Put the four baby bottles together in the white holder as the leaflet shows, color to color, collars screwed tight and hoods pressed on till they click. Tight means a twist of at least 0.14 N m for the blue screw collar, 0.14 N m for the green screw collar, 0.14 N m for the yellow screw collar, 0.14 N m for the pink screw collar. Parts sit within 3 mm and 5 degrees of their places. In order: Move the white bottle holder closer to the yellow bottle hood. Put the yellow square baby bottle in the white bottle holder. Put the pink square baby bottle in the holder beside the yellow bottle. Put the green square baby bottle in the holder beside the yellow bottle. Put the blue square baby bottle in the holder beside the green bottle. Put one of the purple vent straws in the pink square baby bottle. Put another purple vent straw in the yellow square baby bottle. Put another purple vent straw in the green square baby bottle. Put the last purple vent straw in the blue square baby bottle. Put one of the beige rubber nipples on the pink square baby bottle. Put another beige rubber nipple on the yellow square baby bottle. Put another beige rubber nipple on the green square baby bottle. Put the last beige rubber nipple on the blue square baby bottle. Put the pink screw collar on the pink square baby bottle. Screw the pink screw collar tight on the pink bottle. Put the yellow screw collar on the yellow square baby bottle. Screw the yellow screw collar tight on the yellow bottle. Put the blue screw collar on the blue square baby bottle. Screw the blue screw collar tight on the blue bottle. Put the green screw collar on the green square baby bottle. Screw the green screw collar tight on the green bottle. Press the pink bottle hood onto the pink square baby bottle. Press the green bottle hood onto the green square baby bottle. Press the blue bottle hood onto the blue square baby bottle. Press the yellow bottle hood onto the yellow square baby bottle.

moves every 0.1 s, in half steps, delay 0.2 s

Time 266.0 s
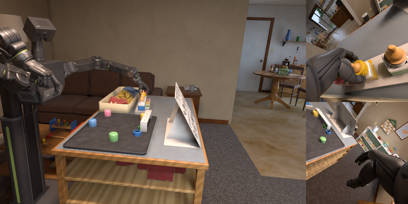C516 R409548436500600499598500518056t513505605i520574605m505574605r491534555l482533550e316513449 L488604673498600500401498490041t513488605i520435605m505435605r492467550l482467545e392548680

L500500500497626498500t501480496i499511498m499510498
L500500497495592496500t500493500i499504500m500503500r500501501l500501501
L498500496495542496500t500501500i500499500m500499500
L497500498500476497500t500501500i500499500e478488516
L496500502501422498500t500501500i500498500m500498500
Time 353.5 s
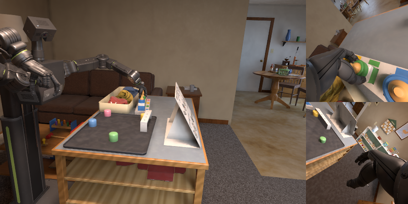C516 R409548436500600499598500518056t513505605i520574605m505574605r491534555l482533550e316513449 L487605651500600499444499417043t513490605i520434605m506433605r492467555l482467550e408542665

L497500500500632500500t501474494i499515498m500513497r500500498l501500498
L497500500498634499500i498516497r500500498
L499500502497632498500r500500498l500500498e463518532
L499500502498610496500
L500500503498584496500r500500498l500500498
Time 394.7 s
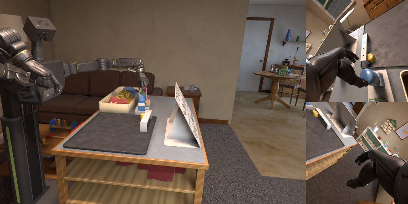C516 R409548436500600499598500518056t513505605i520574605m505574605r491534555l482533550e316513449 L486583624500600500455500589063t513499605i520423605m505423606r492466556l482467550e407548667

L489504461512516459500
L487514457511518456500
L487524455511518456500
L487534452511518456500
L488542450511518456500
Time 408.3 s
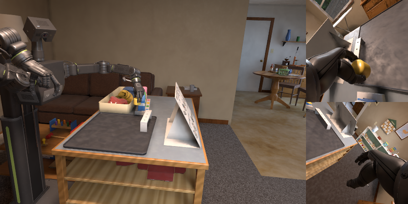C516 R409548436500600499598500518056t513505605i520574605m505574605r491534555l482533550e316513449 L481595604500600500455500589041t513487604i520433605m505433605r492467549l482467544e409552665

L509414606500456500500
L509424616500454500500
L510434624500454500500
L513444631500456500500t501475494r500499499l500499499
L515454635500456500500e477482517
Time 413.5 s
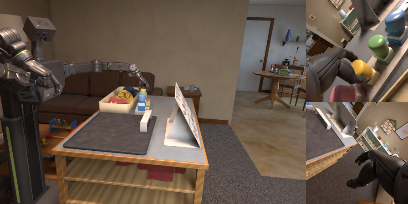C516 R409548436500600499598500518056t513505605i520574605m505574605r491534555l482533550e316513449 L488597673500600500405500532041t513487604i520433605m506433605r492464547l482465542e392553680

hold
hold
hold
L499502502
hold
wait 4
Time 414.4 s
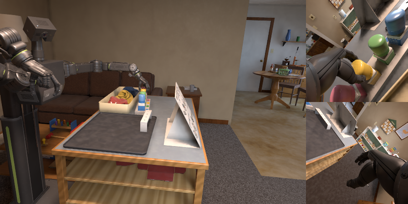C516 R409548436500600499598500518056t513505605i520574605m505574605r491534555l482533550e316513449 L488597674500600500405500532042t513487605i520433605m505433605r492464547l482465542e392553680

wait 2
Lt501482497i499507499m500509498
L497504500t500495500i500502500m500503500
L497506500t500501500i500499500m500499500
Lt500501500i500499500m500499500
Lt500501500i500498500m500498500
Lt500502500i500498500m500498500
Lt500507500i500494500m500494500r500500501l500500501
Lt500510500i500491500m500491500r500501503l500501503
Lt500507500i500494500m500494500l501502505
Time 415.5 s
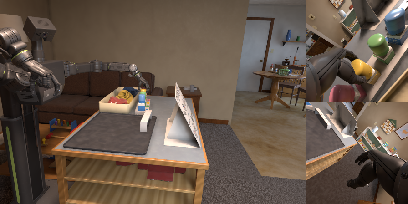C516 R409548436500600499598500518056t513505605i520574605m505574605r491534555l482533550e316513449 L488598674500600500405500532048t513491605i520430605m505430605r492464547l482465542e392553680

Lr500501505l500501503
Ll501502503
Ll501501503
L498498499r500500502
L497482500l500500501
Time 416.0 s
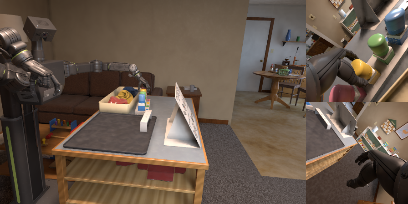C516 R409548436500600499598500518056t513505605i520574605m505574605r491534555l482533550e316513449 L488598674500600500405500532063t513499605i520423605m505423605r492466553l482467548e392553680

L494462498t500504500i500496500m500496500r500500502l500500501
L482436494t500508500i500492500m500492500
L467418487r500501501
L444408477i500496500
L426408471m500498500
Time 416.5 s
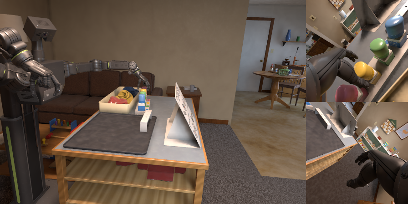C516 R409548436500600499598500518056t513505605i520574605m505574605r491534555l482533550e316513449 L486589673500600500405500532077t513506605i520416605m506416605r492466555l482467550e390551681

L416418465
L413430466
L419444468
L431456472
L449472478
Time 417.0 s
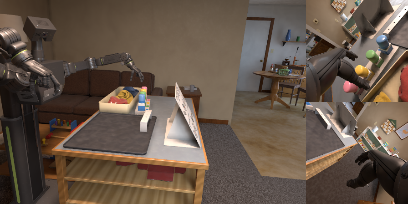C516 R409548436500600499598500518056t513505605i520574605m505574605r491534555l482533550e316513449 L470572666501600500405501532080t513507604i520414605m506414605r492467555l482467550e377549687

L464482485
L479492491
L488496496
hold
hold
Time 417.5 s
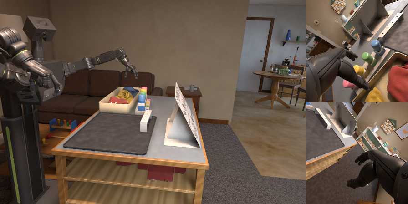C516 R409548436500600499598500518056t513505605i520574605m505574605r491534555l482533550e316513449 L463568663500600500405500532080t513507604i520414605m506414605r492467555l482467550e373550688

L498500499
hold
hold
hold
hold
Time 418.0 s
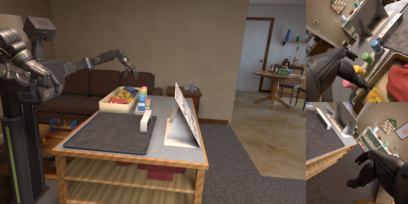C516 R409548436500600499598500518056t513505605i520574605m505574605r491534555l482533550e316513449 L463568663500600500405500532080t513507604i520414605m506414605r492467555l482467550e373550688

hold
hold
hold
hold
hold
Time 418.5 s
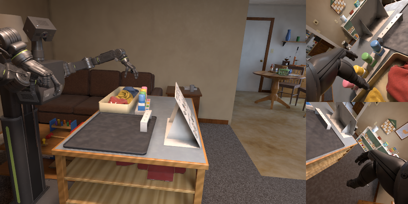C516 R409548436500600499598500518056t513505605i520574605m505574605r491534555l482533550e316513449 L463568663500600500405500532080t513507604i520414605m506414605r492467555l482467550e373550688

done
